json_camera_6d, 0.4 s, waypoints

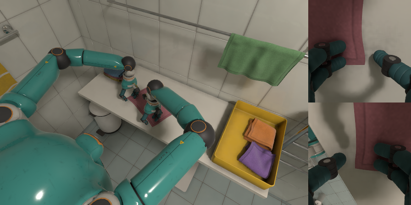R -17 93 917, -9 66 75, 79 -41 46, 35, tips 0 -26 145, 12 26 147, -12 26 147. L -141 -31 1016, -7 66 75, -79 42 -45, 34, tips 0 26 146, 12 -25 147, -12 -25 146. Base. Camera 1667, -2 -61 -79
{"right": {"position": [-0.017, 0.093, 0.917], "rotation": [-0.606, -0.633, 0.482, 0.790, -0.408, 0.458], "gripper": 0.035, "thumb": [0.000, -0.026, 0.145], "index": [0.012, 0.026, 0.147], "middle": [-0.012, 0.026, 0.147]}, "left": {"position": [-0.141, -0.031, 1.016], "rotation": [0.611, 0.619, -0.493, -0.789, 0.421, -0.448], "gripper": 0.034, "thumb": [0.000, 0.026, 0.146], "index": [0.012, -0.025, 0.147], "middle": [-0.012, -0.025, 0.146]}, "base": [0.000, 0.000, 0.000]}

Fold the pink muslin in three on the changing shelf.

{"right": {"position": [-0.018, 0.094, 0.919], "rotation": [-0.605, -0.633, 0.482, 0.778, -0.342, 0.527], "gripper": 0.036, "thumb": [0.000, -0.027, 0.145], "index": [0.012, 0.025, 0.147], "middle": [-0.012, 0.025, 0.147]}, "left": {"position": [-0.141, -0.030, 1.018], "rotation": [0.611, 0.619, -0.494, -0.781, 0.366, -0.507], "gripper": 0.036, "thumb": [0.000, 0.027, 0.146], "index": [0.012, -0.025, 0.147], "middle": [-0.012, -0.025, 0.146]}, "base": [0.000, 0.000, 0.000]}
